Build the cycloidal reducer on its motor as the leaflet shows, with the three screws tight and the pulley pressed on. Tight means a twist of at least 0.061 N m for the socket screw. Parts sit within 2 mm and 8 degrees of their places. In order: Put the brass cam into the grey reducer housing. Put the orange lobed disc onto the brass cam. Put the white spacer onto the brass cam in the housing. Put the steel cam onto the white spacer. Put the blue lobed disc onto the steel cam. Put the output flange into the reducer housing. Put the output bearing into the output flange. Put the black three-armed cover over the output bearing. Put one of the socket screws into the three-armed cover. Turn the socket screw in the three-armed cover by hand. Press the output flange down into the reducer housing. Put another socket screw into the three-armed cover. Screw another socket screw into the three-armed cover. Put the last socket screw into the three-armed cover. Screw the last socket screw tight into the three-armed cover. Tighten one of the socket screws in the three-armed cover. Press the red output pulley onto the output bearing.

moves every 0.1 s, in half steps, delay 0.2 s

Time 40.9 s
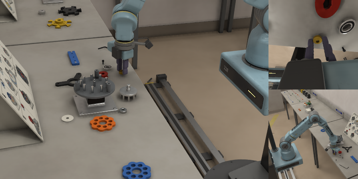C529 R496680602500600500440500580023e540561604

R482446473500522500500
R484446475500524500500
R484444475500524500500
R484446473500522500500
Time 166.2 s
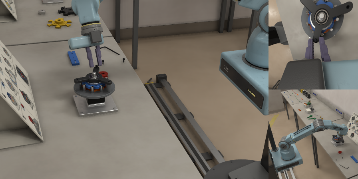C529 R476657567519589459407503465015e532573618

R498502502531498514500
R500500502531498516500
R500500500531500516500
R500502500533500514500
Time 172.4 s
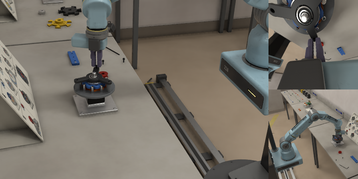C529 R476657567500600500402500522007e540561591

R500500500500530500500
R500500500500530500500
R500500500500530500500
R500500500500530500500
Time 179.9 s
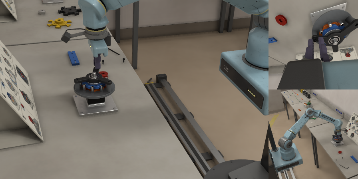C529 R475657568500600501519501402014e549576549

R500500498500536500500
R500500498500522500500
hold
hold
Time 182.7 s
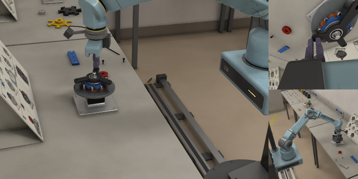C529 R475657568500600501488501401007e549578546

hold
R500500500500504500500
hold
hold
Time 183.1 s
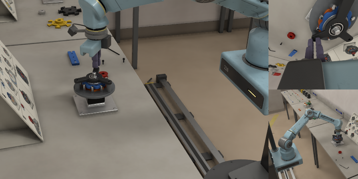C529 R475657568500600501467501406007e549581544

R500500500500500500514
R500500500500500500507
hold
hold
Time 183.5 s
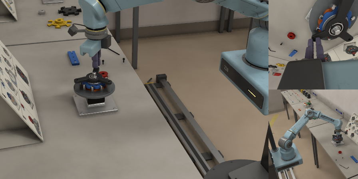C529 R475657568500600501467501406015e549581544

hold
hold
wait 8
R500500498500488500500
R500500498500464500500
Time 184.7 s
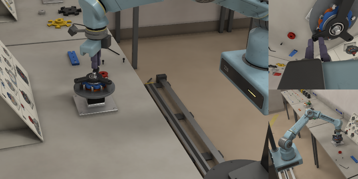C529 R475657568500600501467501406014e549581544

R498500496500448500500
R498500496500446500500
R500500494498444500500
R500500494498444500500
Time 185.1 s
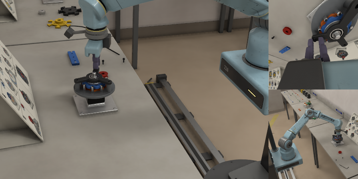C529 R475657568500600502499502400014e549578547

R500500494498444500500
R501500492498444500500
R501500492498444500500
R500500500500522500500
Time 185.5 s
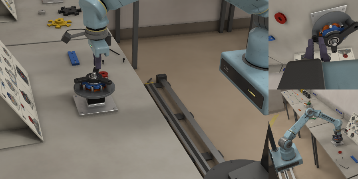C529 R475657568499600501540501409014e549573551

hold
hold
hold
hold
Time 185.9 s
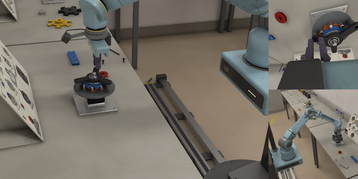C529 R475657568499600502531502405014e549574550

R502500498500502500520
R502500498500506500500
R500502498500508500500
R500502498498508500500
R500500498498508500500
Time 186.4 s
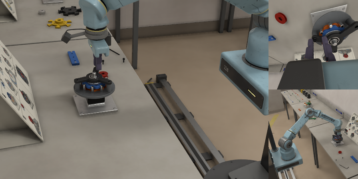C529 R475657568499600502529502404030e549574550

R500500498500508500500
R500500498500508500500
R500500498500508500500
R500500498500508500500
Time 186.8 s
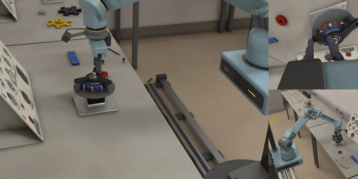C529 R475657568499600501523502403034e549575549

hold
hold
R500500500500500500500
hold
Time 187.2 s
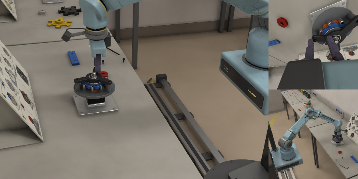C529 R475657568499600502518502402034e549576548

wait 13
R500500500498500500500
hold
R500500500498500498500
hold
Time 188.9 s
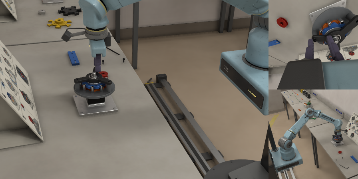C529 R475657568499600501518501402034e549576549

hold
R502500498500496500500
R500500498500476500500
R500500496500454500500
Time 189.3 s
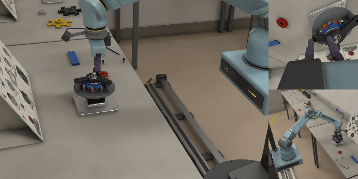C529 R475657568500600500518500402034e548576549

R500500496500442500500
R500500494498440500500
R502500494498440500500
R502500494500442500500
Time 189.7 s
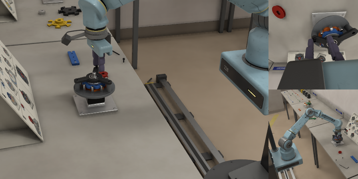C529 R475657567500600500555501417034e548572553

R504500492500440498500
R504500492498440498500
R500500500500510500500
R502500500
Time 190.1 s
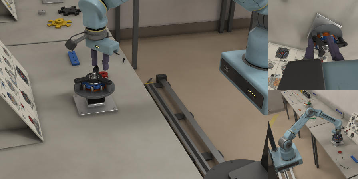C529 R474657567499600501583501444034e547570556

hold
hold
hold
R502500498500516500500
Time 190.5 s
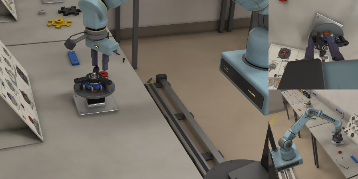C529 R474657567499600501577502436034e548570556

R500500498500532500500
R500500498500538500500
R500500500498538500500
R502500500498538500500
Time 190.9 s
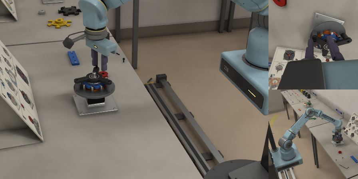C529 R474657567499600502566502425034e548571554

R502500500500536500500
R502500498500522500500
hold
hold
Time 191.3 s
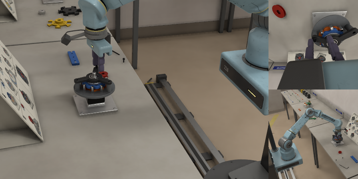C529 R475657568499600501543502410034e548573552

R500500500500500500466
hold
hold
hold
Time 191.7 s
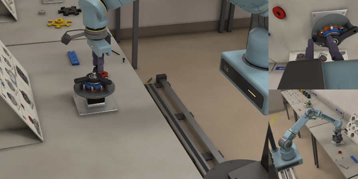C529 R475657568499600501542501409027e548573551

hold
hold
hold
hold
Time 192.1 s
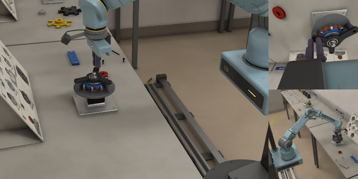C529 R475657567499600501542501409007e548573551

hold
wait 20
R500500500500514500500
R502500500500542500500
R502500500500562500500
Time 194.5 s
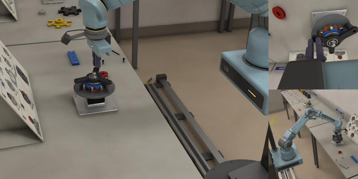C529 R475657567499600501541501409007e548574551

R502500500500568500500
R502500500502566500500
R502500500502566500500
R502500500500552500500
